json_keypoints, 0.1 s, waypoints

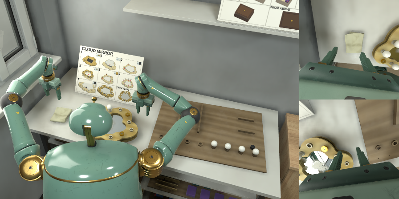R 552 -228 105, 0 0 -100, -41 -91 0, 43. L 674 269 141, 0 -1 -100, -46 -89 1, 70. Base. Camera -585 -162 1163, 76 -7 -65, -7 -100 2
{"right": {"points": [552.0, -228.1, 224.9, 565.5, -199.3, 104.9, 539.5, -257.0, 104.8]}, "left": {"points": [674.4, 270.0, 261.0, 653.7, 229.4, 141.3, 695.3, 309.0, 140.8]}, "base": [0.0, 0.0, 0.000]}

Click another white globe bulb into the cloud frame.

{"right": {"points": [517.7, -293.6, 221.9, 530.6, -265.3, 101.7, 504.7, -323.6, 102.1]}, "left": {"points": [674.5, 270.4, 261.0, 653.5, 229.9, 141.3, 695.3, 309.3, 140.7]}, "base": [0.1, 0.6, 0.001]}
